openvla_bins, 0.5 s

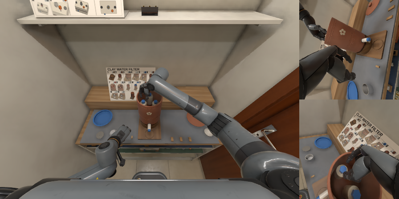R -38 -15 685, -12 81 57, -55 -53 65, 17, tips 17 23 123, 26 69 125, 6 44 75, -13 41 66. L -165 218 630, -30 31 90, -58 69 -43, 20, tips 17 -21 124, 26 -72 125, 6 -44 74, -13 -40 66. Base. Head 0 50. Camera 876, 0 -64 -77

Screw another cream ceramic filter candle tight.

125 134 131 122 131 138 45 128 128 128 128 128 128 128 128 128 128 128 128 128 128 128 128 128 128 54 128 128 128 128 128 128 128 128 128 128 128 128 128 128 128 128 128
